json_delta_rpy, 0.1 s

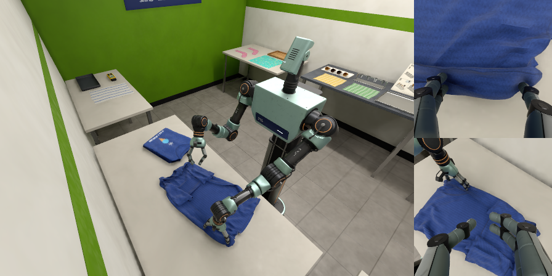R 536 -152 1067, 40 41 -82, 72 -69 1, 23, tips 0 -21 146, 12 19 147, -12 19 147. L 620 154 826, 4 -1 -100, -29 96 -2, 126, tips 0 72 145, 12 -71 147, -12 -71 147. Base. Camera 907 470 1895, -44 -61 -67, -81 59 0

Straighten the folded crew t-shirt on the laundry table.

{"right": {"position": {"x": -4.9, "y": -2.2, "z": -6.1}, "rotation": {"roll": -1.0, "pitch": 0.1, "yaw": 2.0}, "index": {"index_x": 0.0, "index_y": 1.1, "index_z": -0.1}}, "left": {"position": {"x": -0.5, "y": 0.7, "z": 7.8}}}
